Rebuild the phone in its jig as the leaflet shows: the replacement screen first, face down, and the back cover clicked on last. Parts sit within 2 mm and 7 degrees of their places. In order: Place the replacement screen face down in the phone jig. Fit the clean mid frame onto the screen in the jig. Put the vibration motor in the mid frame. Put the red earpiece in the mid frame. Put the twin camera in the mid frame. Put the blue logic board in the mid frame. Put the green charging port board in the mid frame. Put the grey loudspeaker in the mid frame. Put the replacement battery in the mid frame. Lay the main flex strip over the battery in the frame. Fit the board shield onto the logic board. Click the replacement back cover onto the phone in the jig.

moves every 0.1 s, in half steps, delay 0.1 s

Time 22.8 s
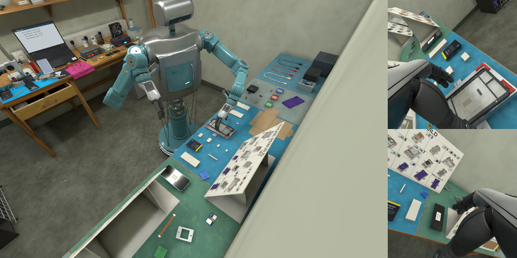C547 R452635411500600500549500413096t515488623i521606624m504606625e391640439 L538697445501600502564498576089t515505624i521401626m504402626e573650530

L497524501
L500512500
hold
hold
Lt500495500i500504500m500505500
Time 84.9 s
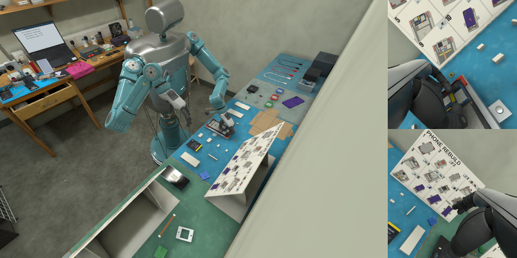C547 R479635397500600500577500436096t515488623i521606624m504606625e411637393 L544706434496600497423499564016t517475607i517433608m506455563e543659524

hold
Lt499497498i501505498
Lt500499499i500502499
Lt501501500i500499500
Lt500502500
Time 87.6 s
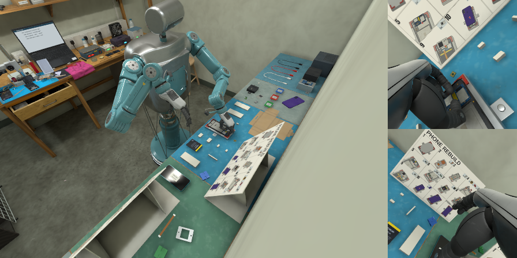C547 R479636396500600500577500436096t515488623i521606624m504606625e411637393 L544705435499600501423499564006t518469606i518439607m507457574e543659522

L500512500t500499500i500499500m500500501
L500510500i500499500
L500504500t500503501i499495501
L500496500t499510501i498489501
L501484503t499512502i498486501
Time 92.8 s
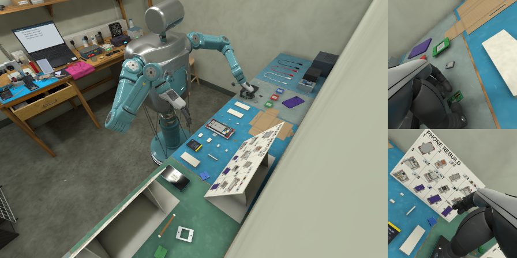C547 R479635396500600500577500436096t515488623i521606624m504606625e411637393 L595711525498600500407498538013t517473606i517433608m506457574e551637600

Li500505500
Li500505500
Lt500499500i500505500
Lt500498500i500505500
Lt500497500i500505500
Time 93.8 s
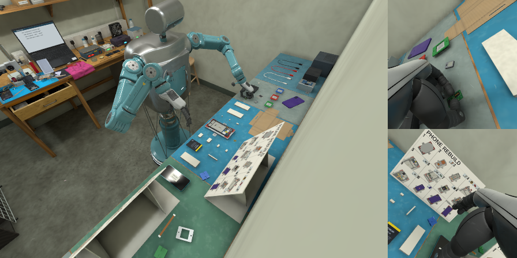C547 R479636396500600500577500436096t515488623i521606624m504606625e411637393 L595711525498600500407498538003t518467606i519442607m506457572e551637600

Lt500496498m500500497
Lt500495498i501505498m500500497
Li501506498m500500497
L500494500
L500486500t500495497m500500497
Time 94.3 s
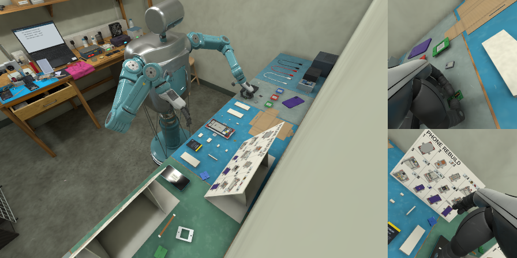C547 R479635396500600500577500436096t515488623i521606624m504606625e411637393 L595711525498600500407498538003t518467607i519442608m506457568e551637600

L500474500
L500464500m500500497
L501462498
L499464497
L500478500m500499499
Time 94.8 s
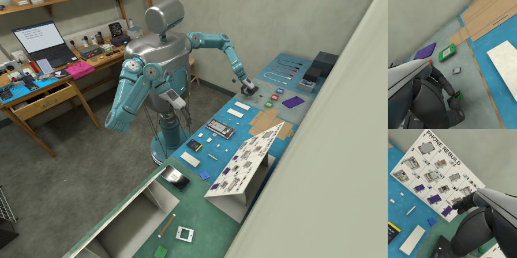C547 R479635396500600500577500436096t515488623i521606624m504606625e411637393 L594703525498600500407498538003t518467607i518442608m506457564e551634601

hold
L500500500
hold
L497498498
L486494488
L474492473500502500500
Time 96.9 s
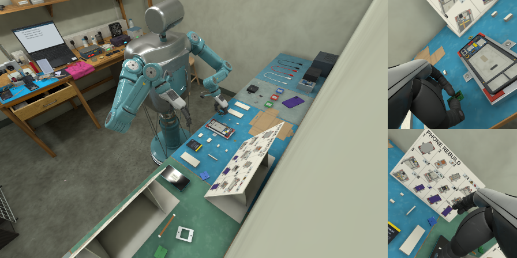C547 R479636396500600500577500436096t515488623i521606624m504606625e411637393 L537699468499600502419498559003t518467607i518443609m506455562e550662550

L437516441497506501500e465516433
L459522463499504502500
L480524484
L493516496
hold
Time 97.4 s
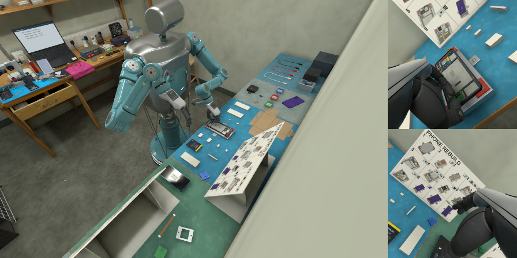C547 R479636396500600500577500436096t515488623i521606624m504606625e411637393 L526704457498600501421498562003t518467607i518443609m506455562e543666536

hold
hold
L503504499
L504506498
L504504498t500494497i502507495
hold
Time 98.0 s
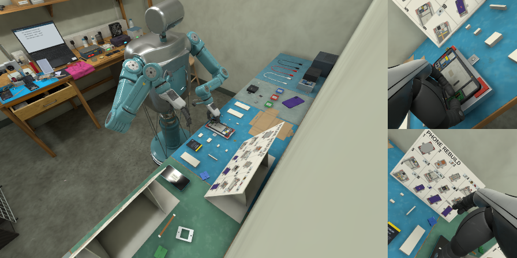C547 R479636396500600500577500436096t515488623i521606624m504606625e411637393 L526705457498600501421498562003t518467607i518443609m506455562e543667536

hold
Lt500495498i501505497
Lt500498499i500502499
Lt500501500i499499501
Li499498501
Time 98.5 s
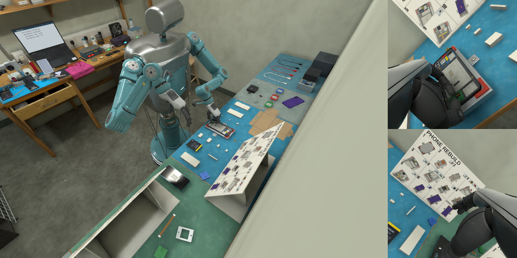C547 R479636396500600500577500436096t515488623i521606624m504606625e411637393 L526705457498600501421498562004t518467607i519443608m506455562e543667536

Lt500503500i499497500
Lt500504500i499494500m500501504
hold
Lt500500499m500500506
Lm500500506
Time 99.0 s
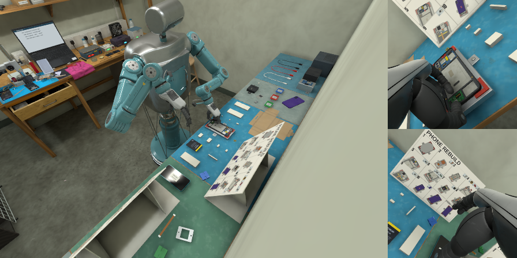C547 R479636396500600500577500436096t515488623i521606624m504606625e411637393 L526705457498600501421498562010t518472607i518437608m506456566e543667536

Lm500500505
L502498501t500497500i500504500m500501505
Lt500495500i501506499m500501504
hold
L500500500501502498500t500497500i501505500
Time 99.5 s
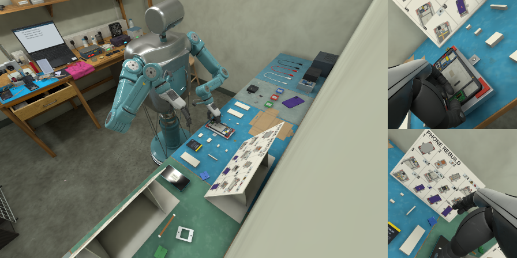C547 R479635396500600500577500436096t515488623i521606624m504606625e411637393 L526705457498600501421498562004t518467607i518441608m506457574e543667536

Lt500498500i500505500
L500500500500500500500t500498500i500505500
Lt500498500i500505500
Lt500497500
Lt500497500
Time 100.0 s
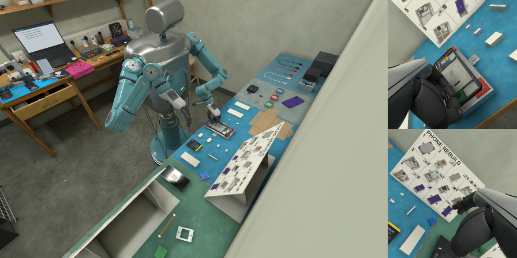C547 R479636396500600500577500436096t515488623i521606624m504606625e411637393 L526705457499600501422498562000t518464607i519447608m506457574e543667536

Lt500496500
L500502500t500495500
L500506500t500500499i500501499
L500510500t501498498i501504498m500500499
L500508500t501496497i501506497m500500497
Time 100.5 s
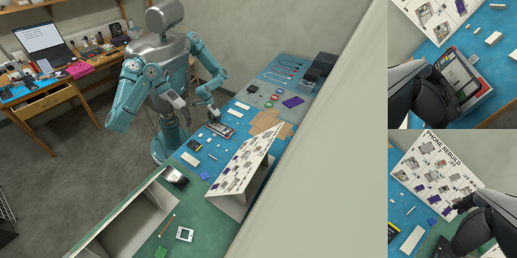C547 R479635396500600500577500436096t515488623i521606624m504606625e411637393 L526706457499600501422498562000t517461607i519448608m506457574e543667536

L500504500t501494497i501506497
L500496500t500498498i500501498m500500499
L499486502t500505500i499492500m500500501
L499468509498500499500t500510501i498487501m500500502
L499458518t500510501i498488501m500500502
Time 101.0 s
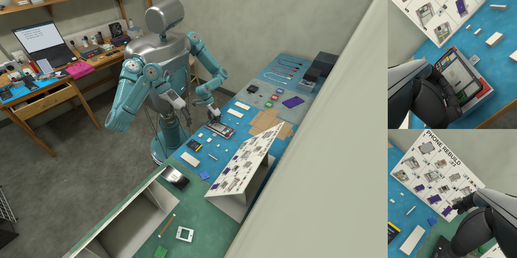C547 R479636396500600500577500436096t515488623i521606624m504606625e411637393 L526704457499600501422498562000t518462606i519445607m506457572e543667536

L500464521499500497500
L501476519
L500488512i500499500
L500496504500500500500
hold
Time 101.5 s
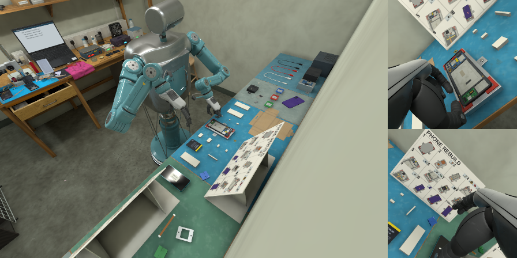C547 R479635396500600500577500436096t515488623i521606624m504606625e411637393 L526697462500600500422500562010t518471606i518436608m506457574e545665538

hold
L516496512500498500500t500503500i500497500e512492511
L534492525500492500500t499505500i499495500e521488528
L558490540500480500500e522488543
L576492553500468500500e521490551
L586496559502462501500
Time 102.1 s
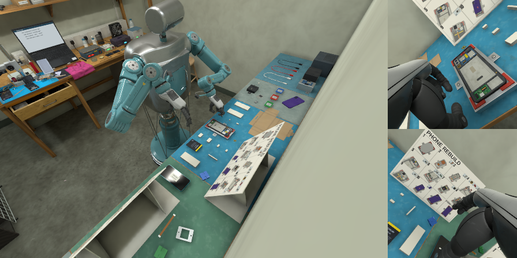C547 R479635396500600500577500436096t515488623i521606624m504606625e411637393 L533695467500600500417500556016t517475606i517431608m506457574e548663543

L589498558502460501500
L589500561500460500500
L588502563500460500500e514484556
L588500563500460500500e515480550
L587498562502460501500
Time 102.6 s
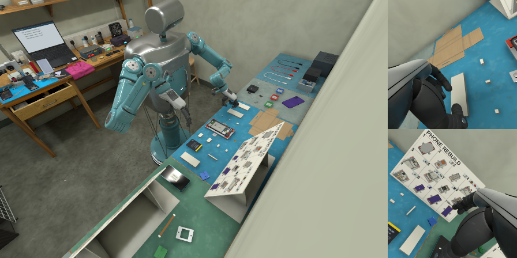C547 R479635396500600500577500436096t515488623i521606624m504606625e411637393 L557695483499600500403499523017t517476606i517430608m506457574e553660559

L586500564502460501500
L587500565500460500500
L587498565500460500500
L588498563500460500500e508480526
L590504559500458500500e508480518
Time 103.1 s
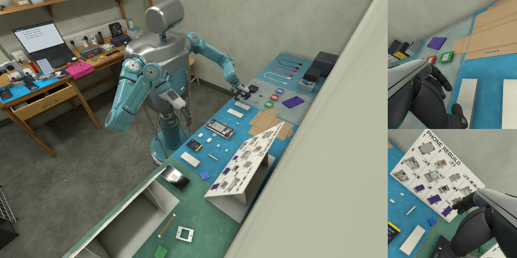C547 R479635397500600500577500436096t515488623i521606624m504606625e411637393 L580695501498600499401498486017t517476606i517430608m506457574e554656570

L591510555500460500500
L588526548501464498500
L576540540501468498500
L552546518500480500500
L528542500501492498500
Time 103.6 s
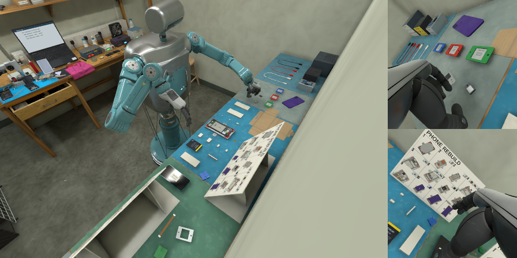C547 R479636396500600500577500436096t515488623i521606624m504606625e411637393 L604700515497600499412497452017t517476606i517430608m506457574e556654572

L510526494
hold
L499500497498500499500
hold
L501502498
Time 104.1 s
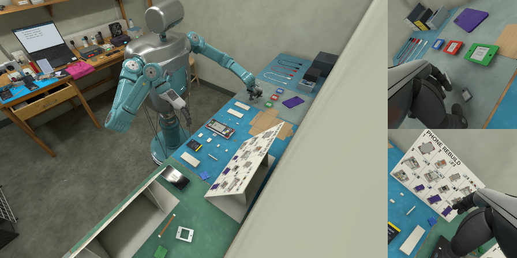C547 R479635396500600500577500436096t515488623i521606624m504606625e411637393 L607706515498600499414498449017t517476606i517430608m506457574e555656569

L510510490
L520520482
L516524484
L507522495
L500514500
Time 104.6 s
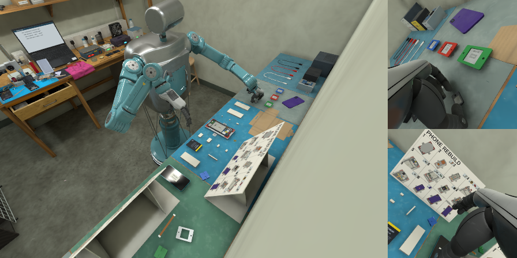C547 R479636396500600500577500436096t515488623i521606624m504606625e411637393 L610709512498600499414498449017t517476606i517430608m506457574e555657565

L499504502
hold
Lt500497500i500503500
Lt501495500i501505500
Li501505500
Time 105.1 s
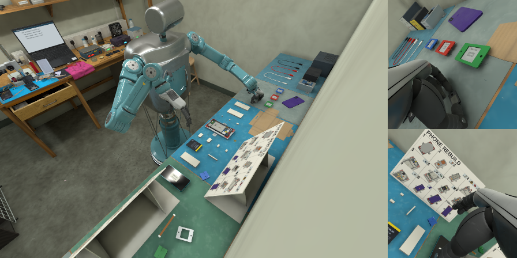C547 R479635396500600500577500436096t515488623i521606624m504606625e411637393 L610711512498600499414498449015t517474606i517432608m506457574e555657564

Li501505500
Li500505500
Lt500502499i500502499
Lt500501499m500500498
L500494500t500497499i501503499m500500497
L500486500
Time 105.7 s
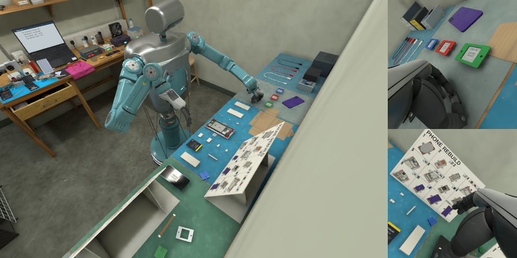C547 R479636396500600500577500436096t515488623i521606624m504606625e411637393 L610711512498600499414498449012t517473606i518437608m506457574e555657564

L500474500m500500497
L500468500t500498499
L500464500e511482509
L500466500e510482506
L502478501
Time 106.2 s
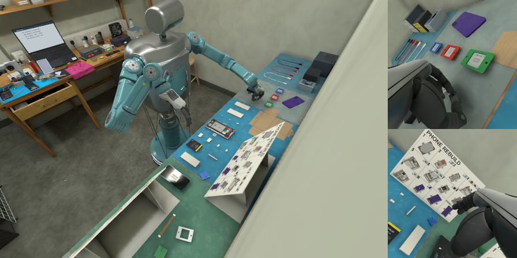C547 R479636396500600500577500436096t515488623i521606624m504606625e411637393 L610704512498600499414498449010t518472607i518436609m507457569e556655566

hold
L500500500
hold
L497500498500502500500
L484494488500506500500
L469490477500514500500
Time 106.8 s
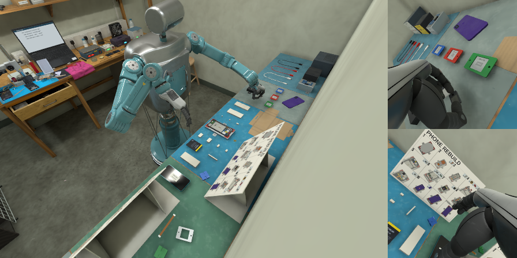C547 R479636396500600500577500436096t515488623i521606624m504606625e411637393 L610701512498600499414498449010t518472607i518436609m507457569e557653566

L453492466498534499500
L441496459497552501500
L436498456497560501500
L436498456497562501500
L435500457499562502500
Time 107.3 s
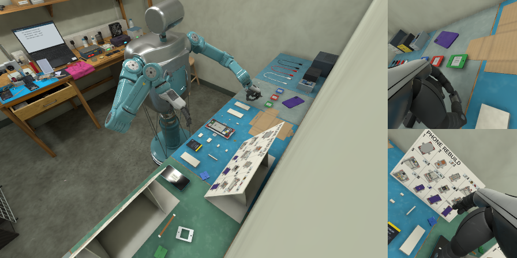C547 R479635397500600500577500436096t515488623i521606624m504606625e411637393 L597699503498600498402498482010t518472607i518436609m507457569e555654571

L436498456497562501500e502490520
L436498456497562501500
L434498455497562501500
L434500455499562502500
L437502454498562503500
